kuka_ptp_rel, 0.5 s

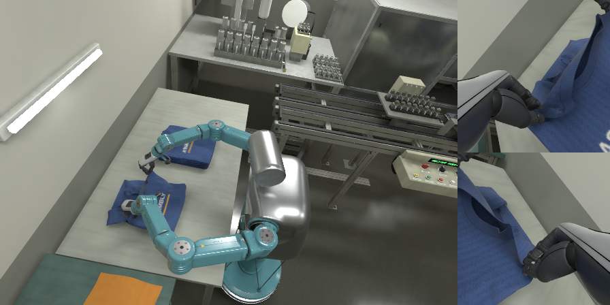R joints 96 25 -83 68 69 -57 24, 692 -122 103, 0 0 -100, 92 39 0, 0, tips 15 38 125, 21 51 126, 3 47 124. L joints 109 29 -106 80 70 -52 51, 665 133 102, 0 0 -100, -98 20 0, 0, tips 13 -37 126, 21 -51 126, 3 -53 127. Torso joints 223. Base. Camera 270 672 1219, 1 -69 -73, -98 -15 13

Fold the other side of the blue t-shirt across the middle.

R: GRIP(0.2)
SET_base({forward -1.9, left -0.1, turn_left 0.01})
